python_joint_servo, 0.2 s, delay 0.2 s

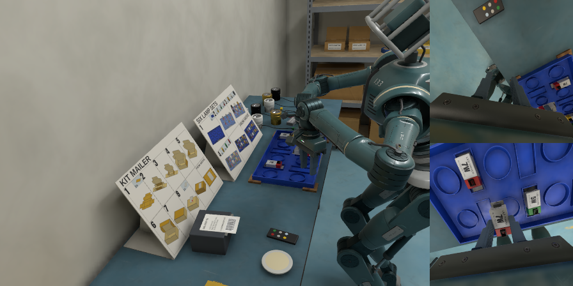R joints 75 5 -81 97 -104 99 -87, 372 58 884, 0 -1 -100, -6 -100 1, 32. L joints 75 85 -63 132 -83 100 92, 310 335 973, 0 0 -100, 70 -71 0, 39. Torso joints 354. Base. Camera 178 1319 1605, 37 -80 -47, -92 -37 -10
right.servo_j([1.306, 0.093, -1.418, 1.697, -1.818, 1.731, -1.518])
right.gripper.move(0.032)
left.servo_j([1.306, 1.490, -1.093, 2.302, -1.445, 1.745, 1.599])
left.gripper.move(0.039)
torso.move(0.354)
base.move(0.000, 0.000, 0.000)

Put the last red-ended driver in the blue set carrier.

right.servo_j([1.271, -0.021, -1.480, 1.548, -1.871, 1.654, -1.589])
right.gripper.move(0.026)
left.servo_j([1.305, 1.491, -1.093, 2.302, -1.444, 1.744, 1.598])
